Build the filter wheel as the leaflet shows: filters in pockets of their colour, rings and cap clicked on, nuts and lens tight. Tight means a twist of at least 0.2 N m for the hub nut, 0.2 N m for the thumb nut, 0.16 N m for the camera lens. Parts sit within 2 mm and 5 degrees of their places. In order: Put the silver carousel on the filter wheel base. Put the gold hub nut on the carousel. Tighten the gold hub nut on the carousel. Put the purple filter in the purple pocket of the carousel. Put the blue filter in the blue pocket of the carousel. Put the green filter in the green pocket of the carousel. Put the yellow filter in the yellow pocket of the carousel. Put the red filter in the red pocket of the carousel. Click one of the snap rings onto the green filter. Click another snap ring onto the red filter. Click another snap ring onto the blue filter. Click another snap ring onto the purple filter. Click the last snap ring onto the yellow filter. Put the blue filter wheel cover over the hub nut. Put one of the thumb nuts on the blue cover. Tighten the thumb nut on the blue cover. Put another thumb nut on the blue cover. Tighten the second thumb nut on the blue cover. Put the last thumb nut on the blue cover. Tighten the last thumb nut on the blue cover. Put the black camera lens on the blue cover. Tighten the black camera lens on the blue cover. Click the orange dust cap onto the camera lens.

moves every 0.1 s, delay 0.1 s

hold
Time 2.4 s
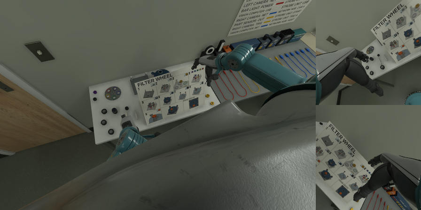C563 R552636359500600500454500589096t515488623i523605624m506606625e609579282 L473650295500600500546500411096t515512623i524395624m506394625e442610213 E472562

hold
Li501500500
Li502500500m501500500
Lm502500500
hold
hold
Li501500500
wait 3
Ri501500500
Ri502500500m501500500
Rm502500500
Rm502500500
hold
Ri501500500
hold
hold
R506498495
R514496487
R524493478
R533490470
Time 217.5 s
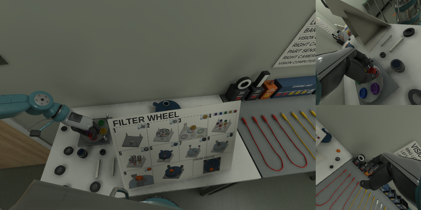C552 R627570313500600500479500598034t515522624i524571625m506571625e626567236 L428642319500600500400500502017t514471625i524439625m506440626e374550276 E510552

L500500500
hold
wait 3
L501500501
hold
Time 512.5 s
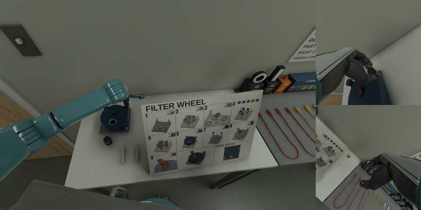C552 R627570312500600500480500598034t515522625i524572625m506571625e626567235 L462638359501600500535500406027t515475625i523433625m507432625e410588289 E510552

L500500500499446501500
L500500499499446501500
L501501498499457502500
L501501498499477502500
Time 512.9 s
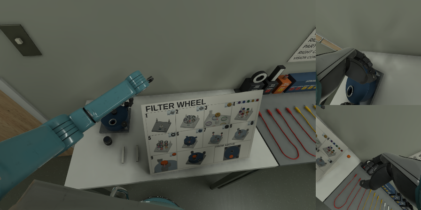C552 R626570312500600500480500598034t515522625i524572625m506571625e626567235 L462638359501600501591499458027t515475625i523433625m507432625e431592294 E510552

hold
hold
hold
L501500500500504500500t500494500i500504500m500505500
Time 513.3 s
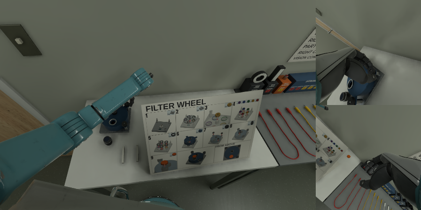C552 R627570312500600500480500598034t515522625i524572625m506571625e626567235 L462638358500600500595500469027t515475625i523433625m507432625e438591295 E510552

L500500500500509500500i500510500
L499501500500517500500t500494500i500504500m500506500e481500497
L499501500500525500500t500499500i501500500m500506500
L500501500499536500500t500496499i500503499m500501499
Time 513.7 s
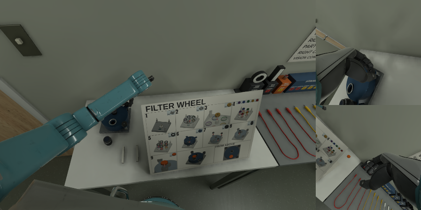C552 R627570312500600500479500598034t515522625i524572625m506571625e626568235 L462638359500600501588500452020t515472625i524437626m507437626e434592295 E510552

L500501500499546500500t500491498i499506499m500502499
L500500500500551499500t500487496i499507498m500503497
L499500500500552499500t500485496i499507498m499505498e449485490
L499500500500552499500t500486496
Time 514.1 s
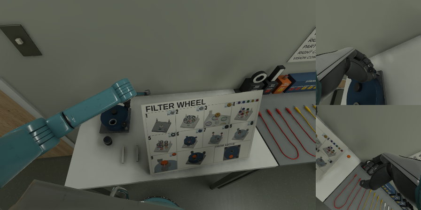C552 R627570312500600500479500598034t515522625i524572625m506571625e626568235 L462639359500600500538500408017t516470625i524438626m507437625e416591290 E510552

L499500500499551499500t500487496
L499500500499551499500m500505498
L499500500499551499500e476471506
L499500500500546499500
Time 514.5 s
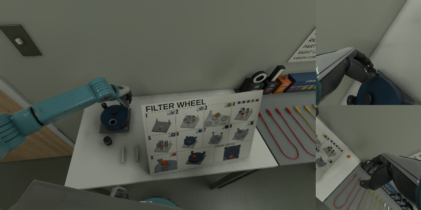C552 R627570312500600500479500598034t515522625i524572625m506571625e626567235 L462639358499600499464499407017t515469624i524437626m506437625e400582288 E510552

L499500501500541499500
L499500501499538499500
L499500501499538500500
L499500501500538500500
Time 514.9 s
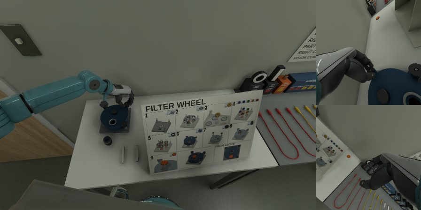C552 R626570312500600500479500598034t515522625i524572625m506571625e626567235 L462639358500600500417499444017t515469624i524437626m506437625e396573293 E510552

L499500501500542500500
L500500501500547500500
L500499501499538499500
L500499500499518499500
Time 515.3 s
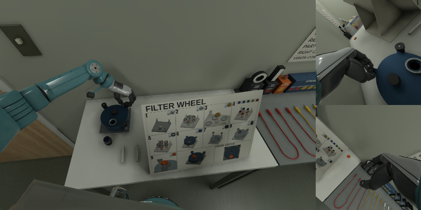C552 R626570312500600500480500598034t515522625i524572625m506571625e626567235 L462639359500600500400500504017t515469624i524437626m506437625e407573300 E510552

hold
Lt500492498i498507498m500504499
Lt500493498i499506498
Lt500496499i499503499m500502499
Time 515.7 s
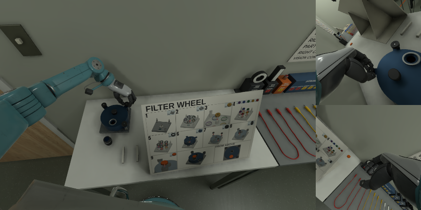C552 R627570312500600500479500598034t515522625i524572625m506571625e626567235 L462638359501600499401501512017t515469624i524437626m506437625e412573302 E510552

L500499501501498501500t500499500i501500500m500500499
L500499501501491501500t500501500i500499500m500499500
L500499500500483500500i500498500m500498500
L499500500500473500500t500502500i500498500m500497500e475498487
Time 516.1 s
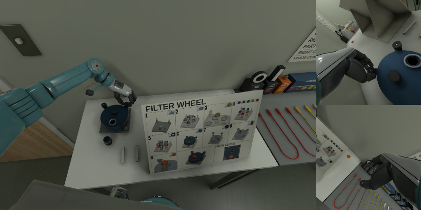C552 R627570312500600500479500598034t515522625i524572625m506571625e626567235 L462638359500600500400500503020t515471625i525436626m506436625e410573301 E510552

L499501500500464500500t500503500i500496500m500496500
L499501499500460500500
L501500498500460499500i500497500m500499500e480501484
L501500499500460499500e489510484
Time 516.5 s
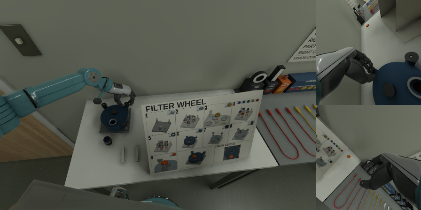C552 R627570312500600500479500598034t515522625i524572625m506571625e626567235 L461638359499600500412499453027t515474625i525432626m506432625e399572295 E510552

L501500499500459500500i499500500
L501500500500458500500
L501500501501456500500
L500500501501451500500
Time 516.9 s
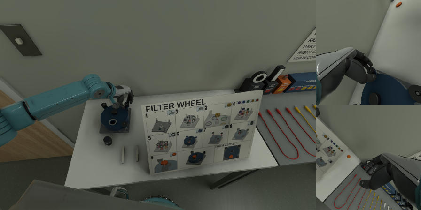C552 R627570312500600500479500598034t515522625i524572625m506571625e626567235 L462639358500600499454499411027t515474625i524432626m506432625e396577290 E510552

L500500501500448500500
L500500501500446501500
L500500500500446501500
L500501499500446501500
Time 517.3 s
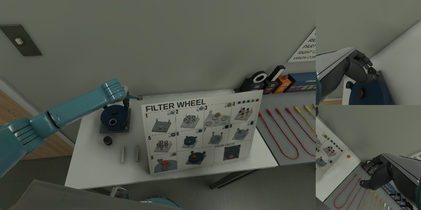C552 R626570312500600500479500598034t515522625i524572625m506571625e626567235 L462638359501600500528500404027t515474625i524432626m506432625e408587289 E510552

L500501499499446501500e553509513
L500500500499447501500
L500500500499450502500
L501501498499468502500
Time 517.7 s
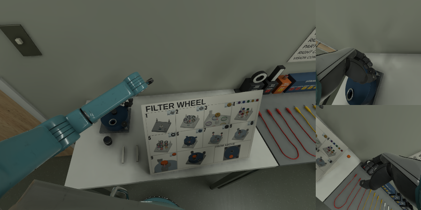C552 R626570312500600500480500598034t515522625i524572625m506571625e626567235 L462638359502600501587499451027t515474625i524432626m506432625e429592293 E510552

hold
hold
L500500499
Lt500496500i500504500m500502500
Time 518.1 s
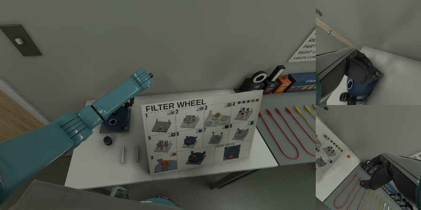C552 R627570312500600500479500598034t515522625i524572625m506571625e626567235 L462638359500600500595500469027t515474625i524432626m506432625e438591295 E510552

L501500499500504500500t500494500i500506500m500508500
L500501499500509500500t500494500i500506500m500507501
L499501500499516500500t500494500i500507500m500505500
L500501500499524500500t500495499i500503499m500500499
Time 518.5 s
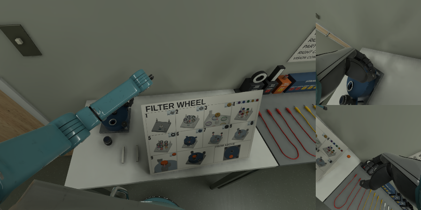C552 R627570312500600500479500598034t515522625i524572625m506571625e626567235 L462638358500600500592500460020t515471625i524436626m506437626e436592295 E510552

L500501500500537500500t501491497i499504498m500501498e461500492
L499501500500547499500t501486495i499506497m500503497
L499500500500551499500t501488496m500505498
L499500500500551500500t500487496i499507498
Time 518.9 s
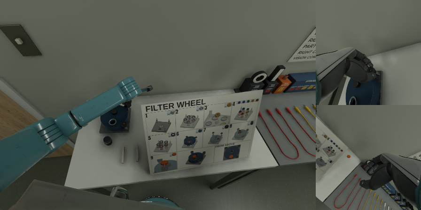C552 R626570312500600500479500598034t515522625i524572625m506571625e626567235 L462639358500600500555500417017t516469624i524437625m506437625e421592291 E510552

L499500500500551500500m500505499e454479492
L499500500499552499500
L499500500499552499500
L499500500499551499500
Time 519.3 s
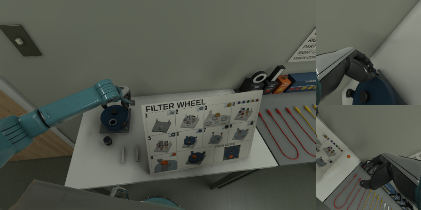C552 R627570312500600500479500598034t515522625i524572625m506571625e626568235 L462639358499600500482499402017t516469624i524437625m506437625e403584288 E510552

L499500500500546499500e484472510
L499500501500541499500
L499500501499539499500
L499500501499538499500
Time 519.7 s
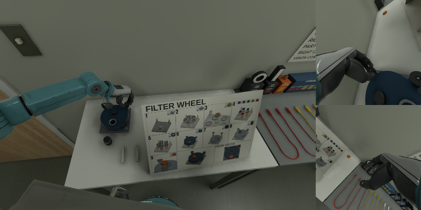C552 R626570312500600500479500598034t515522625i524572625m506571625e626567235 L462639358499600500425499433017t516469624i524437625m506437625e396573292 E510552

L499500501500538499500t500489497
L499500501500542500500
L500500501500547500500
L500499500500538500500
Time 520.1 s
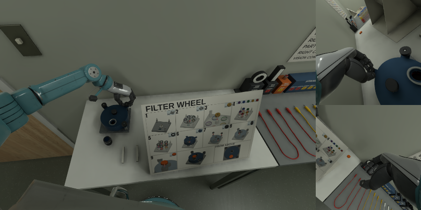C552 R626570312500600500480500598034t515522625i524572625m506571625e626567235 L461639359500600500401500487017t516468624i524437626m506437625e402573297 E510552

L501499500500518500500
L500499500500505500500
Lt499492498i499505499m500504498
L500500500
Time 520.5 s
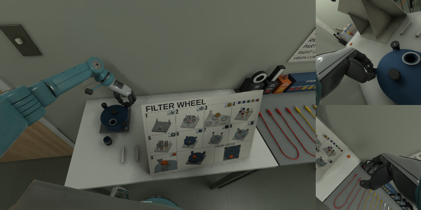C552 R627570312500600500479500598034t515522625i524572625m506571625e626567235 L462638359501600500401501513017t515469624i524437625m506437625e412572302 E510552

Lm500505498
L500500500500499500500t500496499i500503499m500502499
L500499500500497500500t500499500i500500499m500500501
L500499500500491501500t500501500i500499500m500499501
L500500500500483501500t500501500i500498500m500498500
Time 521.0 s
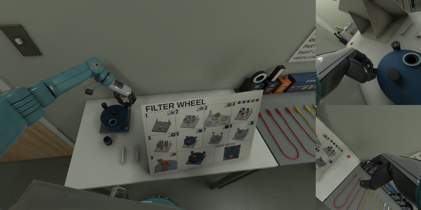C552 R627570312500600500479500598034t515522625i524572625m506571625e626567235 L462638359500600500400500509019t515470625i524436625m506436626e411573302 E510552

L499500500500474500500t500502499i500497500m500497499
L499501500500465500500t500503500i500496500m500496500
L499501500501459500500m500497500
L501500499501459500500
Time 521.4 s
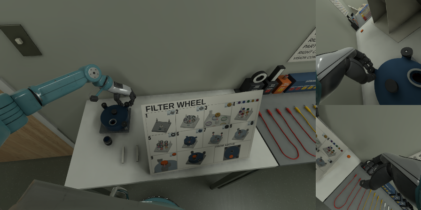C552 R627570312500600500479500598034t515522625i524572625m506571625e626567235 L461639359499600499406499467025t515473624i524433626m506433625e402573297 E510552

L501499498500460499500e488508484
L501499499500460499500
L500501500500458500500
L500500501500455500500i499500500m500501500
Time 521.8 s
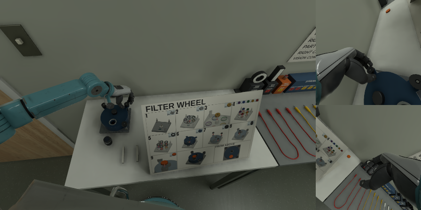C552 R627570312500600500479500598034t515522625i524572625m506571625e626568235 L462639358500600499440499420028t515474625i524432626m506431626e396575290 E510552

L500500501501451500500
L500500501501448500500
L500500501500446501500
L500500501500446501500
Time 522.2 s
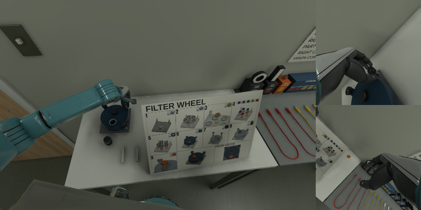C552 R627570312500600500479500598034t515522625i524572625m506571625e626568235 L462639359501600500508500400027t515474625i523432626m506432625e403585288 E510552

L500500500500446501500e550515512
L500500499499446501500
L501500500499447501500
L501501499499450502500
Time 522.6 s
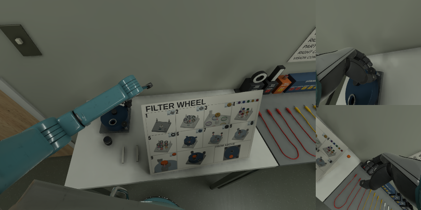C552 R627570312500600500480500598034t515522625i524572625m506571625e626567235 L462638359502600501577499436027t515474625i523432626m506432625e423592292 E510552

L501501498499468502500
hold
hold
hold
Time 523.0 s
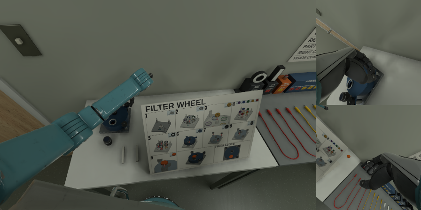C552 R627570312500600500480500598034t515522625i524572625m506571625e626567235 L462638359500600500595500469027t515474625i523432626m506432625e438591295 E510552

L501500500499504500500t500496500i500504500m500503500
L501500500500509500500t500494500i500506500m500505500
L500501499500516500500t500494500m500505500
L499501500500525500500t500495500i500506500m500505500e473501495
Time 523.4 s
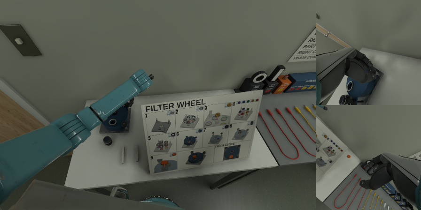C552 R626570312500600500479500598034t515522625i524572625m506571625e626567235 L462638358500600500592500460021t515471625i524435626m506435626e437592294 E510552

L499501500499537500500t500496499i500502499m500501499
L499501500499546500500t500492497i500504498m500503498
L499501500500550499500t501487496i499505498m500504498
L499500500500552499500t500487496e449485490
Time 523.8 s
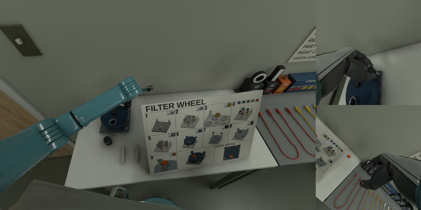C552 R627570312500600500479500598034t515522625i524572625m506571625e626568235 L462639359500600500556500417018t516470625i524437625m506437625e422592291 E510552

L499500500500552499500
L499500500500552499500m500504498
L499500500500552499500i499506498
L499500500499551499500
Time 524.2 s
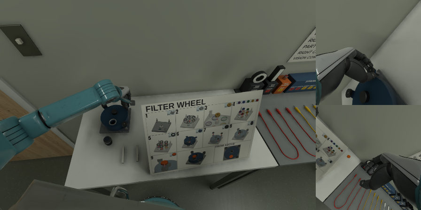C552 R627570312500600500479500598034t515522625i524572625m506571625e626568235 L462639358499600500482500402017t516469624i524437626m506437625e403585288 E510552

L499500500499546499500e485471511
L499500501500541499500
L499500501500539499500
L499500501500538500500
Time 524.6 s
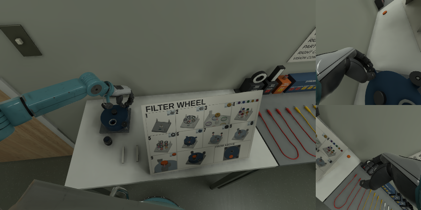C552 R627570312500600500480500598034t515522625i524572625m506571625e626568235 L462639358499600500425499433017t515468624i524436625m506436625e396574291 E510552

L499500501500538500500
L500500501499542500500
L500500501500547499500
L501499500500538499500
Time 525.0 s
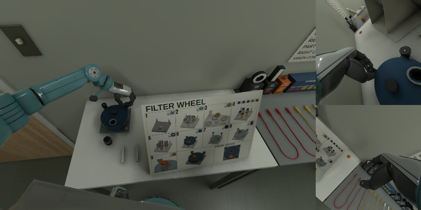C552 R627570312500600500480500598034t515522625i524572625m506571625e626568235 L461639359499600500401499487017t516468624i524436625m506436625e403573297 E510552

L501499500500519500500
hold
hold
Lt500490497
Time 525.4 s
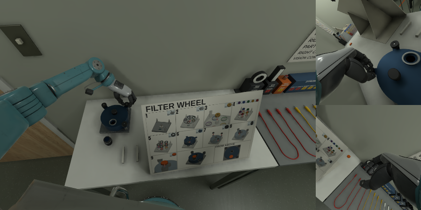C552 R627570312500600500479500598034t515522625i524572625m506571625e626568235 L462639359500600500401500513017t515469624i524437625m506436625e412573302 E510552

L500499500500498500500t500495499i500503499m500502499
L500499500500495500500t500499500i500499500m500499500
L500499500500488500500t500501500
L500499500500480500500t500501500i500498500m500498500
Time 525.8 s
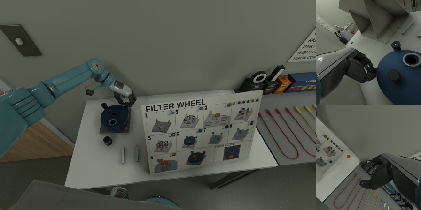C552 R627570312500600500479500598034t515522625i524572625m506571625e626568235 L462639359500600500400500507019t515470624i524436625m506436625e411573302 E510552

L499500500500470500500t500502500i500498500m500498500
L499500500501462501500i500497500m500497500e470496483
L500501499501459500500t501502500m500499500
L501500499500459499500e483505483
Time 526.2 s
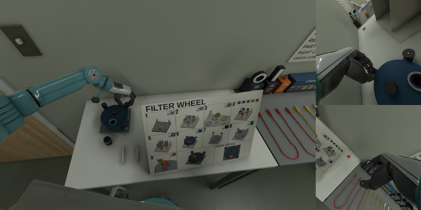C552 R627570312500600500479500598034t515522625i524572625m506571625e626568235 L461639359498600500408499461024t515472624i524433625m506433625e401573296 E510552

L501500499499460499500
L500500500500459500500t500501500m500499500e498516486
L500500500501457500500m500499500
L501500500501454500500
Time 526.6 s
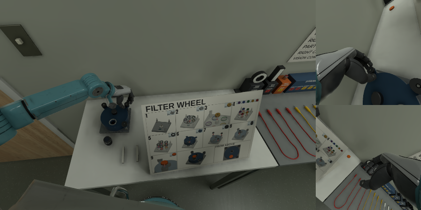C552 R627570312500600500479500598034t515522625i524572625m506571625e626567235 L462639358500600499446499416026t516473624i524432625m506433625e396576290 E510552

L500500501501450500500
L500500501500447500500
L500500501500446501500
L500500501500446501500e548518511
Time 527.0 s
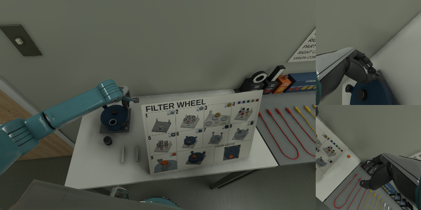C552 R627570312500600500479500598034t515522625i524572625m506571625e626567235 L462639359501600500516499401026t516474624i524432625m506432625e405587288 E510552

L500501500500446501500
L500500500499446501500
L500500499499446501500
L501500498499456502500
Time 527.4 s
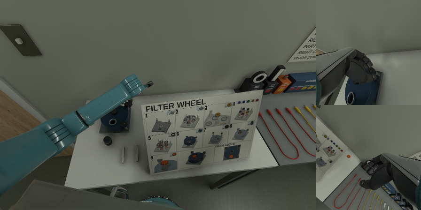C552 R627570312500600500480500598034t515522625i524572625m506571625e626567235 L462638359502600501582499442027t516474625i524432625m506432625e426593292 E510552

L501501498499477502500
Le506496505
L500500499
hold
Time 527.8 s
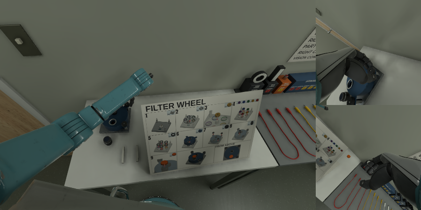C552 R627570312500600500479500598034t515522625i524572625m506571625e626567235 L462638359500600501595500469027t516474625i524432625m506432625e438591295 E510552

hold
L501501500499504500500t500494500i500505500m500504500
L501501500499509500500i500510500m500510500
L500500499500517500500i500505500
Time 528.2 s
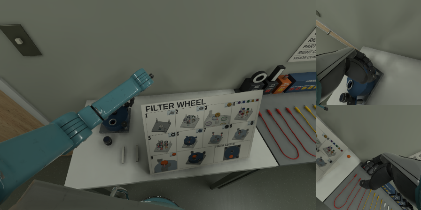C552 R627570312500600500479500598034t515522625i524572625m506571625e626567235 L462639358500600500594500465023t516472625i524434625m506434625e438591295 E510552

L500500499500522500500t499499500i500501500m501500500
L500501499500522500500t500494498i499502499m500499499
L501501500500519499500t500489497i499505498m500501498
L500500500500518499500t500491497
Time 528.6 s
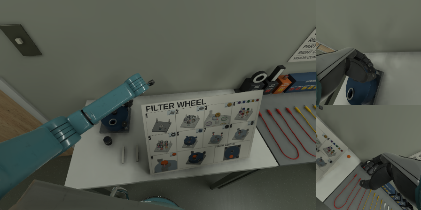C552 R627570312500600500479500598034t515522625i524572625m506571625e626567235 L462639358500600500579500439019t516470625i524436626m507436625e430593293 E510552

L500500500500517500500t500492498i499506499m500504499
L500500500500517500500i499506499
L500499500500519500500t500492498m500504499e479495497
L500500501500531500500i499506498
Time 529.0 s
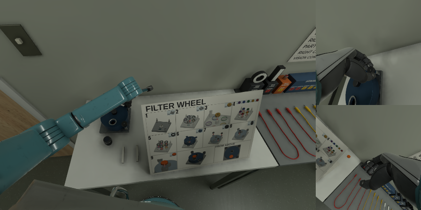C552 R627570312500600500479500598034t515522625i524572625m506571625e626567235 L462639358500600500561500421018t516469624i524436626m506437625e422593291 E510552

L500500501499542499500
L499500500500536499500t501490497
L500500500500525499500t501489497m500504498
L500499500500518500500i499506498
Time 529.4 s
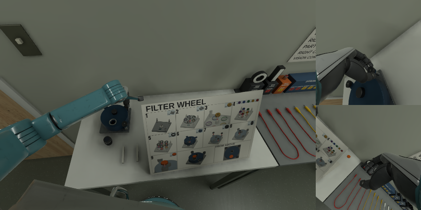C552 R627570312500600500479500598034t515522625i524572625m506571625e626567235 L462639358500600500515500401017t516469624i524437626m506437625e409589288 E510552

L500499500500517500500t500489497
L500500500500517499500i499507498e486489500
L500499500500517499500t500488497m500505498
L500499500500517500500
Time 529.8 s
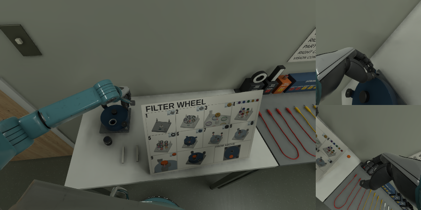C552 R627570312500600500479500598034t515522625i524572625m506571625e626567235 L462639358500600500489500401017t516469624i524437625m506437625e403585288 E510552

L500500500500517500500
L500499500500517499500
L500499500500517499500
L500500500499517500500
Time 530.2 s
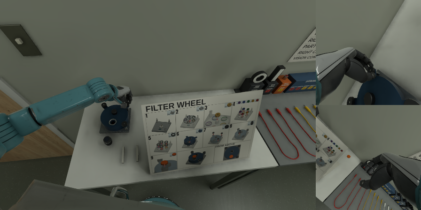C552 R627570312500600500479500598034t515522625i524572625m506571625e626567235 L462639358500600500464500407017t515469624i524437625m506437625e399581288 E510552

L500500500499518500500
L501500500500526500500e494483509
L500500500500534500500
L499500500500537500500
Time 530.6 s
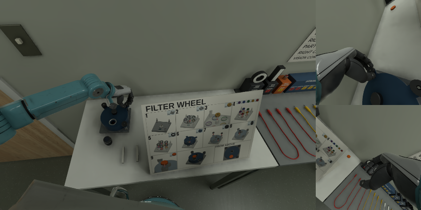C552 R627570312500600500479500598034t515522625i524572625m506571625e626567235 L462639358500600500435500424017t515469624i524437625m506437625e396576290 E510552

L500500500500538500500
L500500500500538500500t502488496
L500500500499542500500
L500500500499548500500
